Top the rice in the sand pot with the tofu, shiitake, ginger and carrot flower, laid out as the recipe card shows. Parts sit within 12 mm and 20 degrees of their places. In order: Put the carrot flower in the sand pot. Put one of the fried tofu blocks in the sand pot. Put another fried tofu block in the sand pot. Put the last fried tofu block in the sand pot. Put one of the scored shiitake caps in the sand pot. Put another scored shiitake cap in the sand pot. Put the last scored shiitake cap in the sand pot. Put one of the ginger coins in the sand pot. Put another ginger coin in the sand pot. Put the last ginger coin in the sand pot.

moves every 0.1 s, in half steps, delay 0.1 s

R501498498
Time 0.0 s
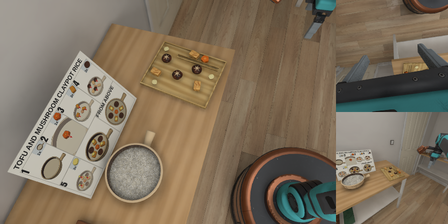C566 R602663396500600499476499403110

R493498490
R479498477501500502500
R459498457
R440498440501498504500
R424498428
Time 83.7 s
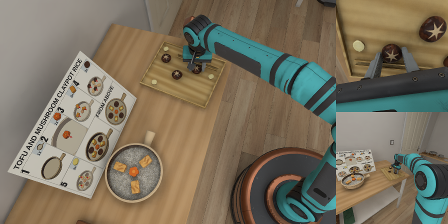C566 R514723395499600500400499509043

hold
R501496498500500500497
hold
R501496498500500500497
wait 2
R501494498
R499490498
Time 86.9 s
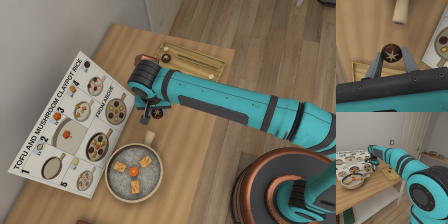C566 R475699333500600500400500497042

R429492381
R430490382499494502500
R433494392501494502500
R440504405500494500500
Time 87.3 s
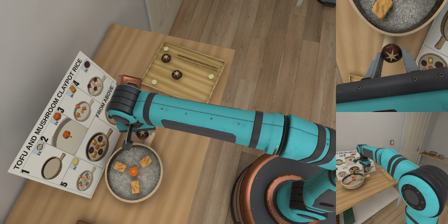C566 R462698314500600500400500494042

R454520425
R470538446498498501500
R485548469
R496548485
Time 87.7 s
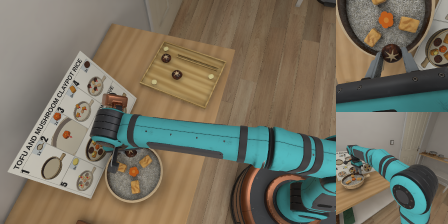C566 R453702300500600501400500491042

R500540494
R501532498
R502524499
R502518499
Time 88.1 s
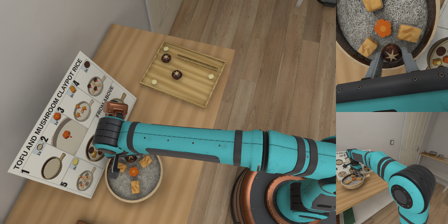C566 R453708299500600500400500491042

R502512501
hold
R502502501
R502500501
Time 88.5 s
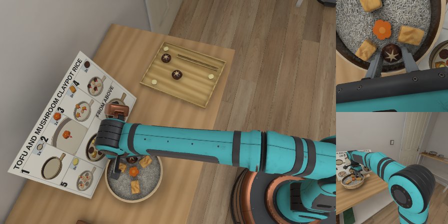C566 R453711299499600500400499491042

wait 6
R502498501
hold
hold
R502496499500500500506
hold
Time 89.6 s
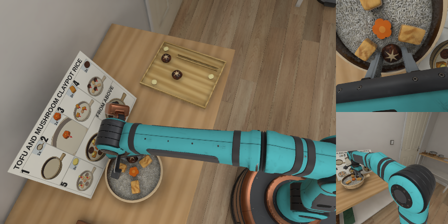C566 R453712299499600500400499491042

hold
R502498499
R502496499
R502490499
R502480499
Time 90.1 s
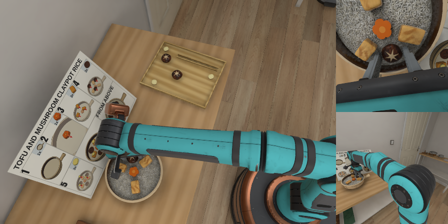C566 R453711299499600500400499491048

R502468499
R502458499
R502450499
R502448499
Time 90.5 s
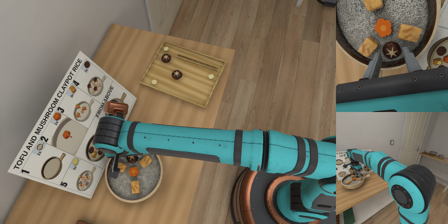C566 R453707299499600500400499491048

R502452501
R502464501
R502478501
hold
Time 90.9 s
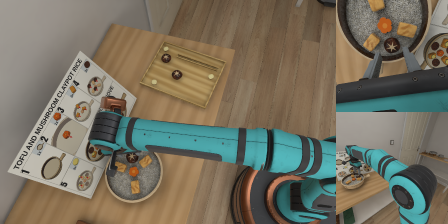C566 R453700299499600500400499491048

hold
hold
R509500518500502500500
R516502537500504500500
R530502562500508500500
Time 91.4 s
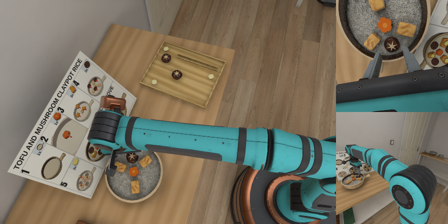C566 R453699300500600500400500491048

R537502581500512500507
R549502601501516502500
R556504613500518500500
R560504625500518500500
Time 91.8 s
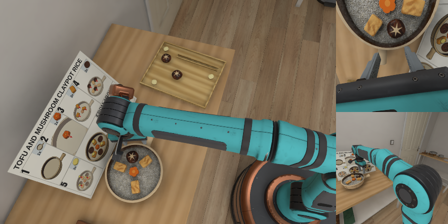C566 R458700311499600500400499497055

R561504630502518499500
R557506631502518499500
R555506630502520499500
R556504626502520499500
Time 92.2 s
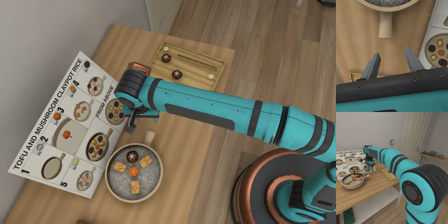C566 R469701334499600500400499509055

R557502623502520499500
R558500625502518499500
R556502628502518499500
R554504628502518499500
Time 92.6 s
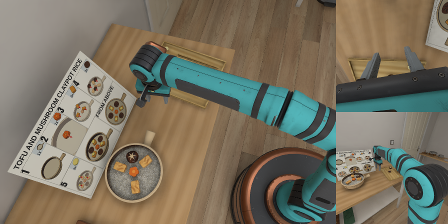C566 R477702352499600500402499518055

R555508624502518499500
R553508624502520499500
R553512622502520499500
R547526609500518500500
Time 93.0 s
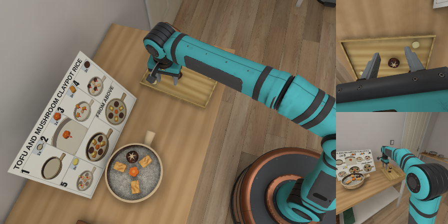C566 R486704372499600500404499528055

R541544586500514500500
R528560555
R516568529
R507562510
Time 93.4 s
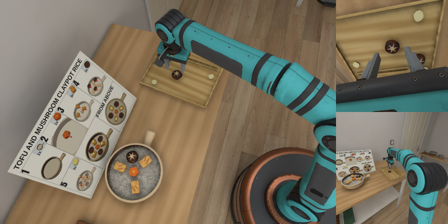C566 R492710388499600499407499537055

R502552501
R499542498
R499532498
R501524496
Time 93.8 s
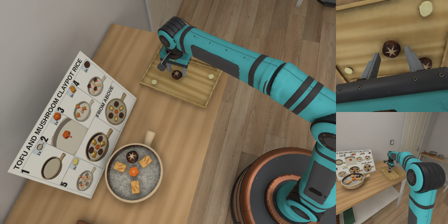C566 R493719390499600500407499537055

R501516496
R501508496
hold
hold
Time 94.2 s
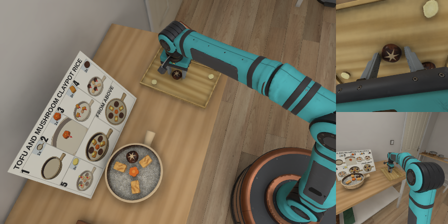C566 R493723389499600500407499537055

hold
hold
hold
R501498498
R501498496
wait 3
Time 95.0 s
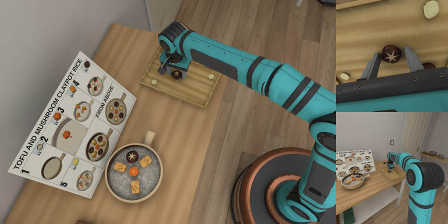C566 R493723389499600500407499537055

hold
R501496498502500499497
hold
R501496498500500500497
hold
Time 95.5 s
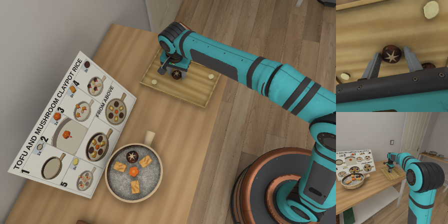C566 R493723389500600500407499537052

R502498499500500500497
hold
R501498498500500500497
hold
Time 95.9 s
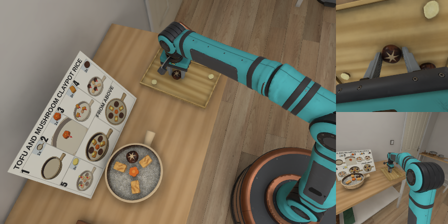C566 R493723389500600500407500537046

R501496498501500502497
hold
R501496498500500500497
R501498498500500500500
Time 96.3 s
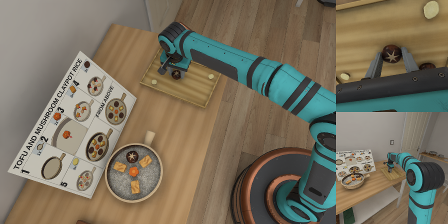C566 R493723389499600500407499537043

R499498498500500500497
hold
hold
R502494499
R504492499
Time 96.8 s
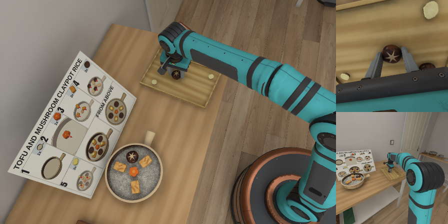C566 R493723389499600500407499537042

R504486499
R503480497
R501472498
R499464496
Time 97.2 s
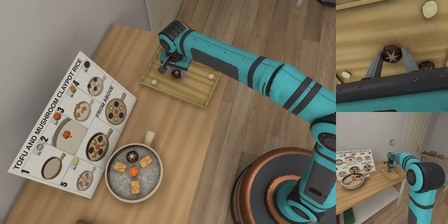C566 R493722389499600500407499537042

R499452498
R499438496
R496428485
R491422467500502500500
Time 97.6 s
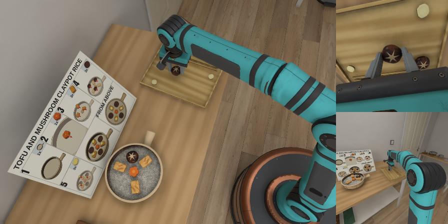C566 R493714389499600500407499537042

R480432437500506500500
R469446409500512500500
R459464389500514500500
R452476380500516500500
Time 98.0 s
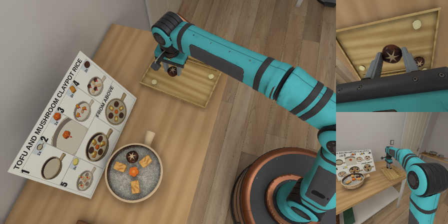C566 R489704379499600500409499541042

R449484377500514500500
R447488378500514500500
R447490376500514500500
R449488375498514501500
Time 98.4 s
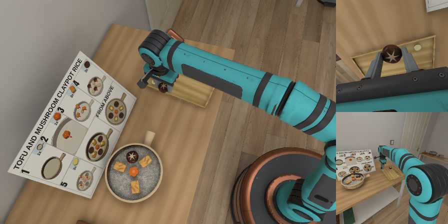C566 R480702360499600501412499548042

R450490371498516501500
R451490370498514501500
R451490370500514500500
R452486372500514500500
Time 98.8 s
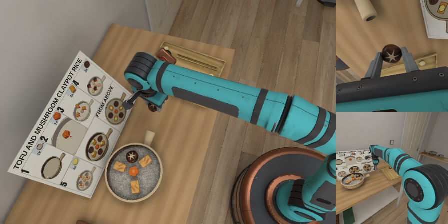C566 R472701340500600501417499555042

R452486372498514501500
R452486372498516501500
R450490373498516501500
R446492374498514501500
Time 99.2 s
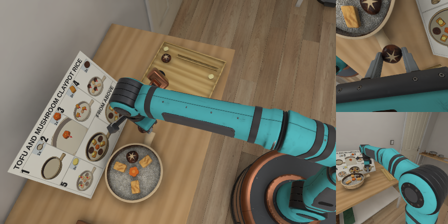C566 R464699319500600501422499562042

R445492376498514501500
R445492378498514501500
R448490381500514500500
R451490383500514500500
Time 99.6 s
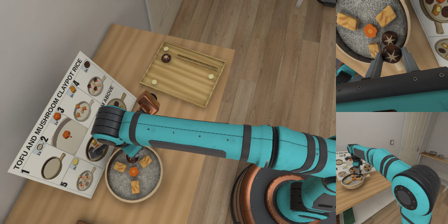C566 R455698299500600501427499569042

R456498388500514500500
R463510398498514501500
R472528421
R479542446
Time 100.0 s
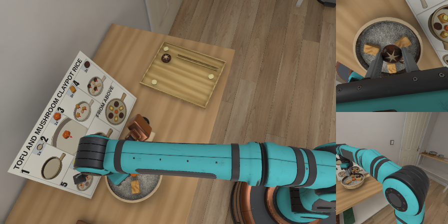C566 R447698282500600502433499574042

R490548472498502501500
R496546487
R501538496
R502532499
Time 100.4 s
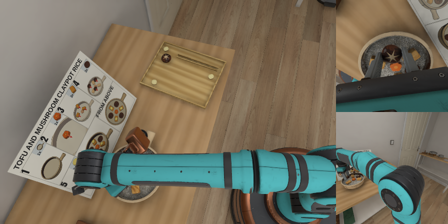C566 R445706276500600501434499575042

R502524499
R502518499
R502512499
R502508499
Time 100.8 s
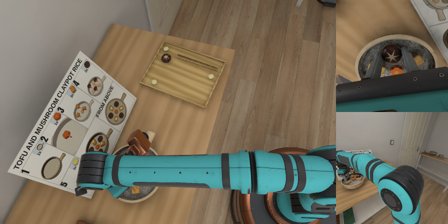C566 R445710276500600501434499575042

R502504499
hold
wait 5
R503498503
hold
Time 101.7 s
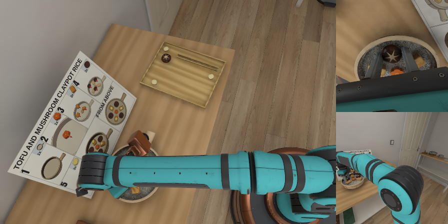C566 R445711276500600501434499575042

hold
R502496501
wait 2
R502498501501500502506
hold
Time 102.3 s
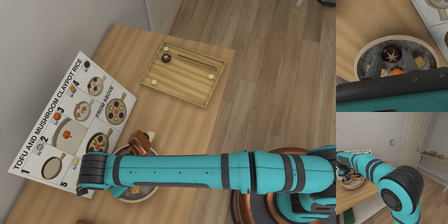C566 R445711276500600501434499575042

hold
R502496499500500500500
R502494501
R502488501
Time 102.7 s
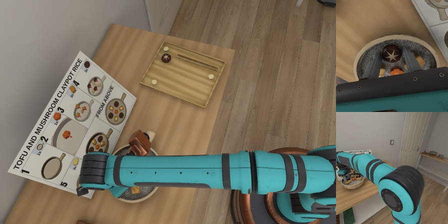C566 R445711276499600501434499575048

R502480501
R502470499
R501462498
R501454498
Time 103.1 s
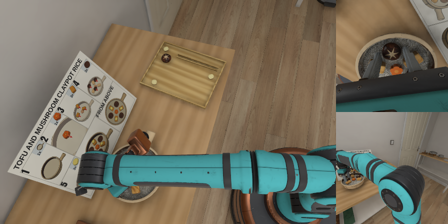C566 R445708276499600501434499575048

R501452498
R500454500
R502466499
hold
